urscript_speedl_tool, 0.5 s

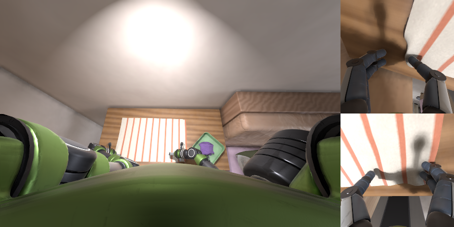R 57 1016 85, -13 99 1, 99 13 -10, 100, tips 0 -59 145, 12 59 146, -12 57 147. L -453 1016 63, -17 97 -19, 97 19 12, 48, tips 0 33 146, 12 -32 147, -12 -32 147. Base. Head 0 66. Camera 1821, 0 91 41, 100 0 0

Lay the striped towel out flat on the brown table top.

speedl(in_tool([-0.001, 0.018, -0.002, 0.00, -0.01, -0.08]), a=5) # right
rq_move(48) # right
set_thumb([0.000, 0.000, 0.000]) # right
set_index([0.000, 0.000, 0.000]) # right
set_middle([0.000, 0.002, 0.000]) # right
speedl(in_tool([-0.003, -0.010, 0.004, 0.00, 0.00, 0.00]), a=5) # left
rq_move(159) # left
set_thumb([0.000, 0.002, -0.002]) # left
set_index([0.000, 0.000, 0.000]) # left
set_middle([0.000, 0.000, 0.000]) # left
set_base([0.000, 0.000, 0.000])
set_head([0.00, 0.00])
